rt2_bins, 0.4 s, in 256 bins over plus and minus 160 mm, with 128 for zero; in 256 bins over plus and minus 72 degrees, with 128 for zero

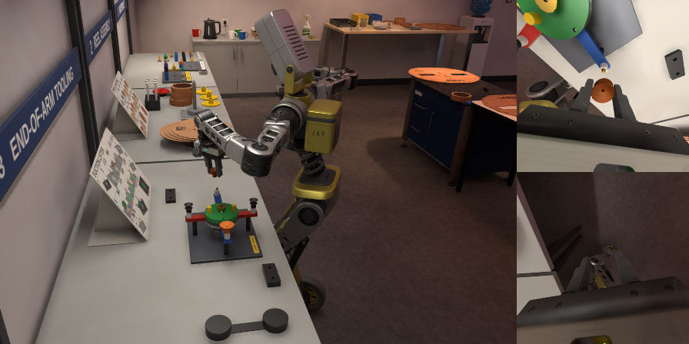R 199 -470 185, 0 0 -100, -80 -60 0, 42. L 253 315 180, -6 -19 -98, 95 -32 0, 33. Base. Camera -326 1650 877, 27 -86 -43, -95 -31 2

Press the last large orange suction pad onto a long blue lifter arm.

0 128 128 128 128 128 128 157 126 122 101 128 128 126 199 128 128 128
